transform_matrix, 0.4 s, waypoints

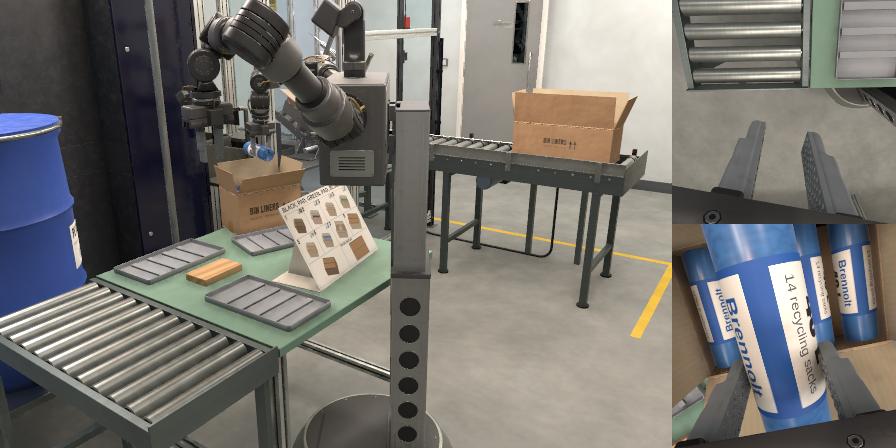R 486 -624 331, 7 -8 -99, -77 -64 0, 53. L 360 367 529, 0 0 -100, -70 -71 0, 30. Base. Camera -93 1712 826, 11 -94 -32, -99 -11 -2
right matrix: 0.635 -0.769 0.070 0.486 -0.765 -0.639 -0.083 -0.624 0.108 -0.001 -0.994 0.331; gripper: 0.053
left matrix: 0.713 -0.702 0.000 0.360 -0.702 -0.713 -0.001 0.367 0.001 0.001 -1.000 0.529; gripper: 0.030
base: 0.000 0.000 0.000

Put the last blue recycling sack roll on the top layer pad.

right matrix: 0.635 -0.769 0.068 0.490 -0.765 -0.639 -0.083 -0.632 0.107 0.000 -0.994 0.238; gripper: 0.043
left matrix: 0.713 -0.702 -0.001 0.361 -0.702 -0.713 -0.001 0.366 0.000 0.001 -1.000 0.529
